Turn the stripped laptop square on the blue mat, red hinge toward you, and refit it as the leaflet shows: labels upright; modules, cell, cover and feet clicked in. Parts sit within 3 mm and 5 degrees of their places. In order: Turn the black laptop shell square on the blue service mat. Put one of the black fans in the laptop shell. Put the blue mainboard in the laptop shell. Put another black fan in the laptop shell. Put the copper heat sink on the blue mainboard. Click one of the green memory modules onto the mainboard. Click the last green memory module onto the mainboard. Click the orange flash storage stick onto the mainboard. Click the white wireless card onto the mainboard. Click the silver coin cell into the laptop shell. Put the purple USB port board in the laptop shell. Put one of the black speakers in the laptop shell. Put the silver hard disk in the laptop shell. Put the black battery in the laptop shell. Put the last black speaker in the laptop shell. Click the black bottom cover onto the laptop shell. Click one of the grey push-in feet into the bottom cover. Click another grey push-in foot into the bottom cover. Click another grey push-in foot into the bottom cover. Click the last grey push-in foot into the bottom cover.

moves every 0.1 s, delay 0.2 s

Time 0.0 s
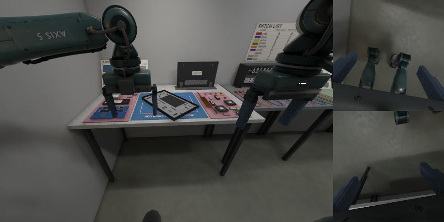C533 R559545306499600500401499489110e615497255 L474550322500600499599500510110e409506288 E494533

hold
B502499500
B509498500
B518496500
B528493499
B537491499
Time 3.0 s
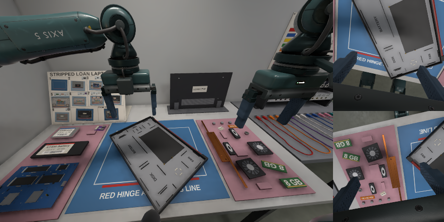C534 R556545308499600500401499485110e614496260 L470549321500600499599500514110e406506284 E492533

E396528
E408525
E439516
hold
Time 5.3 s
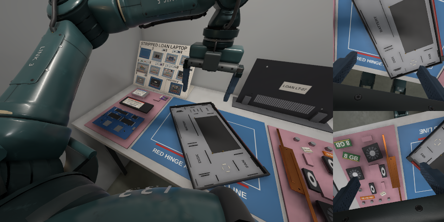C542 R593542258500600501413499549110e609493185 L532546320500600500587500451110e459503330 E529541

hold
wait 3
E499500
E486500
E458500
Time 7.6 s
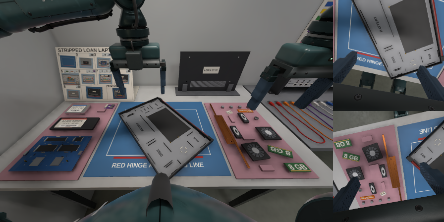C542 R564542303499600500400499496110e617493249 L480546324500600499600500504110e413503295 E498541

R512496505503503506500e509510489
R515496506503504507500e511514488
R518497507504504509500e513520488
R520498508504505510500e515524488
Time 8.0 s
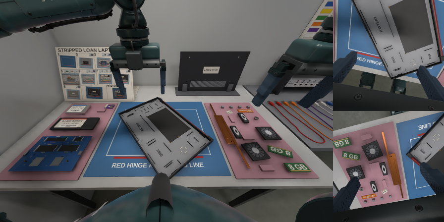C542 R568541305493600504400493500110e620497246 L480547324500600499600500504110e413503295 E498541

R521499509505504511500e515528489
R521502510505504512500e515532490
R520505511505503513500e514536493
R518507513505502515500e513539497
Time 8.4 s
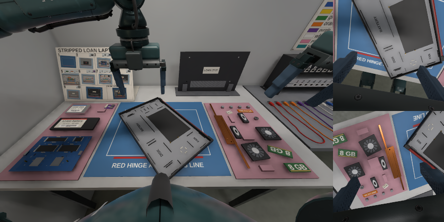C542 R576540308479597511403478505110e626507241 L480547324500600499600500504110e413503295 E498541

R515510515504500515500e511541502
R510513517504499515500e508543509
R503516520504497515500
R496517523504494514500
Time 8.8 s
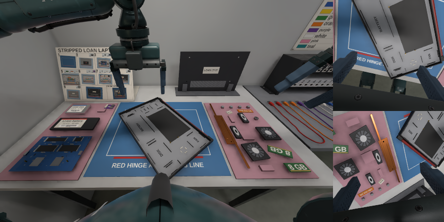C541 R585543314456588518411455505110e632529241 L480547324500600500600500504110e413503295 E498541

R487517526504492513500e498542529
R478516529504490512500e493536534
R469514530504488510500e488530541
R463514530503487507500e484524544
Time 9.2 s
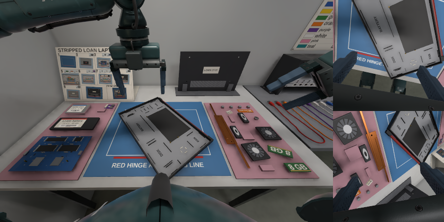C542 R583550323439577519421438496110e632543249 L480546324500600500600500504110e412503295 E498541

R459513529502486503500e480516547
R456514526501486499500e477507548
R455515524500486495500e475499546
R457514521500487492500e474492543
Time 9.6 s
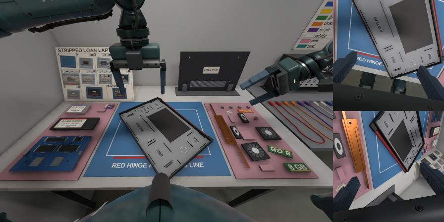C542 R568556336428569509431431478110e625554268 L480547324500600500600500504110e413503295 E498541

R460512518501487489500e473487539
R464511515501488487500e472482536
R468508513502489486500e472478532
R472506513503490484500e471475529
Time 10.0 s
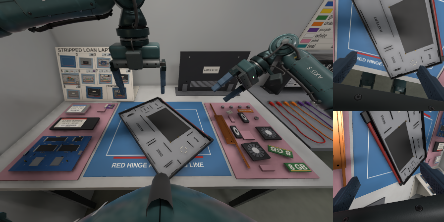C542 R549562345436577494430439464110e614551287 L480546324500600499600500504110e413503295 E498541

R477504512504492483500e473473524
R482502511504493483500e474472519 Le500500500
R486499511505493483500e474471516
R491497511505495484500e476472512
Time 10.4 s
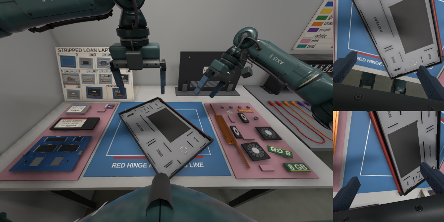C542 R537565351457589489424457451110e602541299 L480547324500600499600500504110e413503295 E498541

R494495510506496485500e479475509
R497494509505497486500e481477506
R498494509505498488500e483480505
R499494508504498490500e485483503
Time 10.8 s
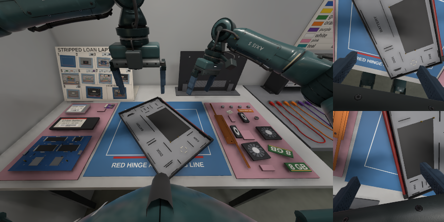C542 R532563355480598493421480442110e591529305 L480546324500600499600500504110e413503295 E498541

R500494506504498492500e489487502
R501495504503499494500e492490501
R501497503502500496500
hold
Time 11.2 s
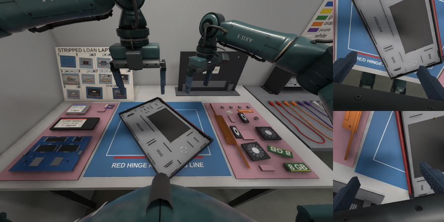C542 R531561359497600499421497439110e584521307 L480547324500600499600500504110e413503295 E498541

hold
R499501500500500500484 L500500500500499500497
R492510500 L499503499500492500500
R483520500500500500460 L499507498500484500492
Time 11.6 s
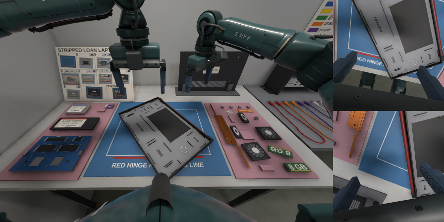C542 R532560359500600500421500439110e584520307 L480546324500600499600500504110e413503295 E498541

R474532499500500500467 L498510497500476500500
R467540499500500500460 L497512496500470500494
R465542500500500500460 L497513496500467500500
R466540500500500500460 L497513496500466500495e496495495
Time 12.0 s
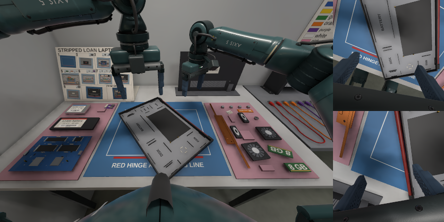C542 R525568359500600500421500439081e580524309 L479549324500600500597500525101e412503294 E498541

R474532500500500500464 L497513495500466500500e496494494
R482522499 L497513495500466500494e496495495
R491511500 L497513495500466500500e497496496
R496504500 L497513496500466500495e497496496
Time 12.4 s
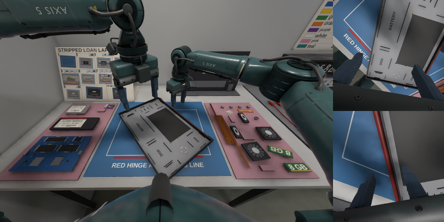C542 R512585359500600500421500439045e570531313 L478555322500600500573501568090e410501292 E498541

L497512496500467499500e497496496
L498513496500466500494
L497513496500466500500
L497513495500466500494
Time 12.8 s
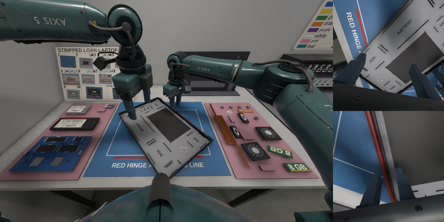C542 R509588359500600500421500439027e568533313 L477560320500600499531501595079e409500290 E498541

L497512495500466500500
L498513496500467500495e501494495
L497513496500466500500e502493495
L497512496500466500494e501494496
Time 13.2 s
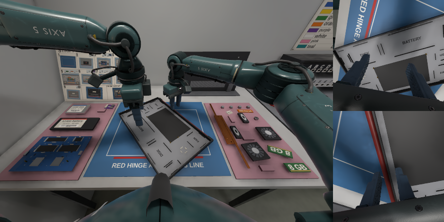C542 R509588359500600500421500439027e569533313 L476566318500600499481501598067e408499289 E498541

L497513495500466500500e501494497
L497513495500467500494e502494497
L497513496500466500500e503494497
L497513496500466500495e504494497
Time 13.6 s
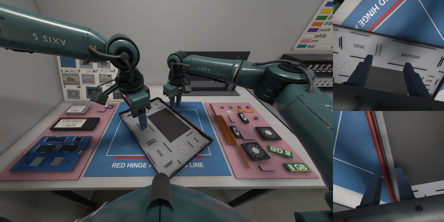C542 R509588359500600500421500439027e569532313 L475572316500600499436501577056e409496287 E498541

L498513496500466500500e505494497
L498513495500466500494e506493497
L497513496500467500500
L497513496500466500495
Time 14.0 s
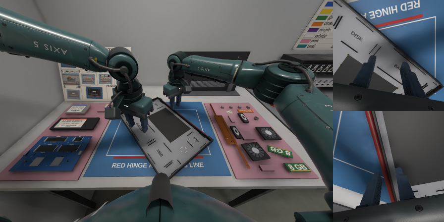C542 R509588359500600500421500439027e569533313 L473577314500600499407500537045e410493286 E498541

L497513496500466500500
L497512495500466500494e501501501
L497512495500467500500e496508505
L497512496500469500500e495509506
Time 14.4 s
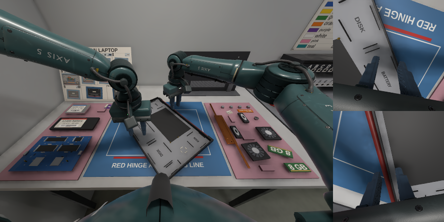C542 R509588359500600500421500439027e569532313 L472583312500600499401500488034e413490285 E498541

L498510497500475500500e499505504
L499507498500482500500e499505503
L500504499500490500500e497506503
L500501499500497500497e494506502
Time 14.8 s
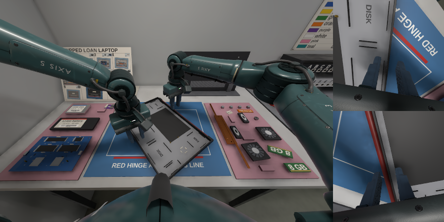C542 R509588359500600500421500439027e569533313 L471588310500600499418500443028e412494287 E498541

Le497504501
L500500500
hold
hold
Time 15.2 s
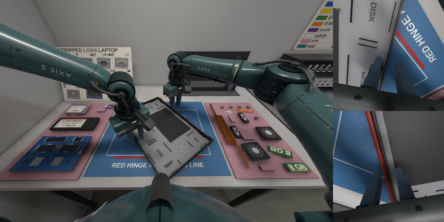C542 R509588359500600500421500439027e569532313 L471588310500600499421500439025e411495288 E498541

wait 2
R501509500500500501491 L500509500500500500492
R502517501500500501490 L501517499500500500491
R502519501500500501500 L501519499
R501514500 L500515500e500510508
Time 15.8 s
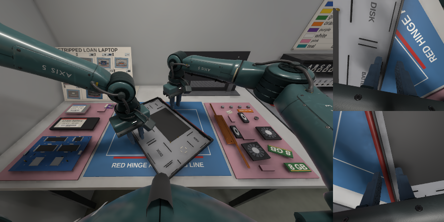C541 R509589359500600500421500439023e569533313 L471590310500600499421500439025e411496289 E498541

R500508499 L500509499e497510506
Le498504502
R500501500 L500500500
hold
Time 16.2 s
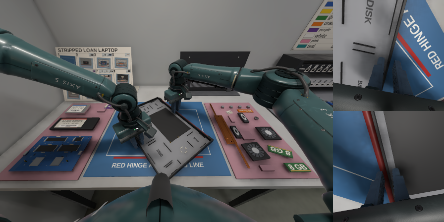C542 R510595359499600500421499439017e570536313 L471596310500600499421500439016e412500292 E498541

R500500500500500500484 L500500500500500500484
L500500500
hold
hold
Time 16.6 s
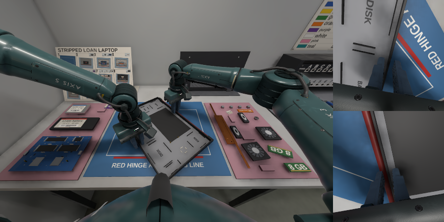C542 R510595359499600500421499439016e570536313 L471596310500600499421500439016e412500292 E498541

hold
hold
R504495497500505500500 L496495503500504500500
R508491494500510500500 L491491508500510500500
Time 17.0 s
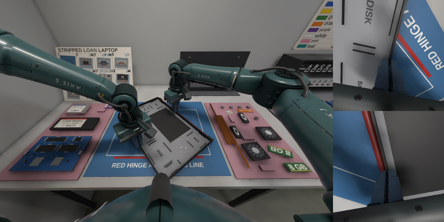C542 R510595359499600500421499439004e570536313 L471596310500600499421500439003e412500292 E498541

R512490489500517500500 L486491514501517500500
R514494484500521500500 L483493518501521500500
R515496480500524500500e523493493 L484496521500524500500
R514496479500524500500e521493493 L486498523500524500500
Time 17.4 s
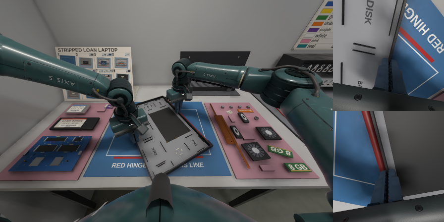C542 R513593355499600500411499455004e574535312 L467594314500600499411500455003e407501291 E498541

R511496478500524500500e518493493 L488498524501524500500
R508497477500524500500 L489498526501524500500
R506497475500524500500 L492498527501524500500
R505497475500524500500 L495498527501524500500
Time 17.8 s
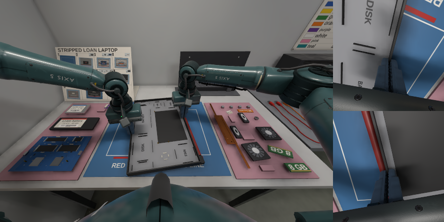C542 R519593346499600500401499490004e583533309 L461594324500600499401500490003e402506290 E498541

R502497474499524500500 L497498527501524500500
R500498474499524500500 L500498527501524500500e509508510
R497498475499524500500 L503499527501524500500e512507511
R495498475500524500500 L505498527501524500500e513508511
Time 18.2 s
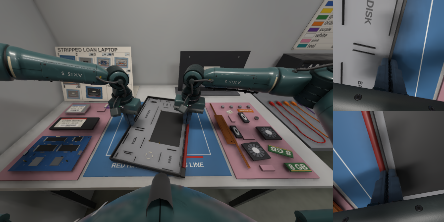C542 R520593336500600500404499526004e589531306 L459594335500600499403501526003e403511293 E498541

R493498475500524500500 L508498526501524500500e515510512
R491497476500524501500 L510498525501524500500e517510512
R489498477500524501500 L513498524501524500500e519510512
R486498478499524500500 L514499523501524500500e521510512
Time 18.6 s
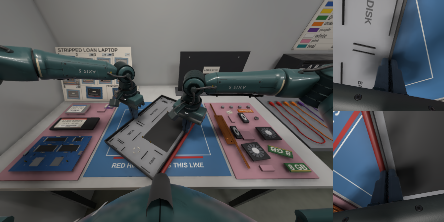C542 R518593325500600500420500559004e591530305 L461594347500600499419501559003e408516298 E498541

R484498479499525500500 L517499522501525500500e523510512
R483498480500525501500 L519498520500525500500e524511511
R481498482500524501500 L521498518501524500500e526508510
R480498484500524500500 L522498516501524500500
